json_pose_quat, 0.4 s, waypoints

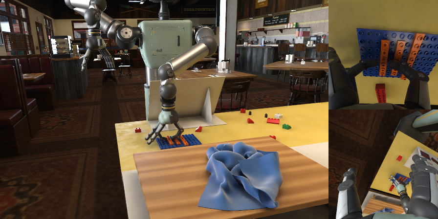R 279 -403 349, 0 0 -100, -49 87 0, 126, tips 0 -75 145, 23 74 147, 0 74 147, -23 74 147. L 526 -105 16, 0 0 -100, 2 100 0, 22, tips 0 21 129, 23 -103 129, 0 -19 131, -23 -100 132. Base. Camera 1552 -350 450, -94 21 -26, 22 97 -3
{"right": {"position": [0.279, -0.403, 0.349], "rotation": [0.001, 0.255, -0.967, -0.002], "gripper": 0.126, "thumb": [0.000, -0.075, 0.145], "index": [0.023, 0.074, 0.147], "middle": [0.000, 0.074, 0.147], "ring": [-0.023, 0.074, 0.147]}, "left": {"position": [0.526, -0.105, 0.016], "rotation": [0.001, 0.008, 1.000, 0.002], "gripper": 0.022, "thumb": [0.000, 0.021, 0.129], "index": [0.023, -0.103, 0.129], "middle": [0.000, -0.019, 0.131], "ring": [-0.023, -0.100, 0.132]}, "base": [0.000, 0.000, 0.000]}

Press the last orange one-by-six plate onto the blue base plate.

{"left": {"position": [0.525, -0.105, 0.023], "rotation": [0.004, 0.006, 1.000, 0.000], "gripper": 0.021, "thumb": [0.000, 0.020, 0.129], "ring": [-0.023, -0.102, 0.130]}}
